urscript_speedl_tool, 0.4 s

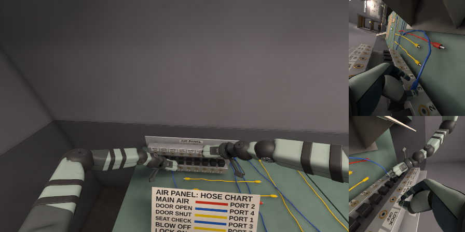R 162 498 363, 5 85 53, -99 -1 11, 0, tips 13 33 104, 15 46 105, 6 36 56, -9 35 50. L -12 682 396, 2 92 39, -100 0 6, 16, tips 12 -19 104, 13 -60 106, 5 -36 62, -9 -34 55. Base. Camera 1590, 0 58 82, 100 0 0

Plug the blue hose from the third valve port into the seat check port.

speedl(in_tool([0.025, -0.124, 0.057, 0.13, 0.15, 0.25]), a=5) # right
rq_move(208) # right
set_thumb([0.000, -0.009, 0.001]) # right
set_index([0.000, 0.009, 0.000]) # right
set_middle([0.000, -0.001, 0.009]) # right
set_ring([0.000, -0.001, 0.005]) # right
speedl(in_tool([-0.003, 0.002, -0.082, 0.01, 0.00, 0.02]), a=5) # left
rq_move(204) # left
set_thumb([0.000, 0.000, 0.000]) # left
set_index([0.000, 0.000, 0.000]) # left
set_middle([0.000, 0.000, 0.000]) # left
set_ring([0.000, 0.000, 0.000]) # left
set_base([0.000, 0.000, 0.000])
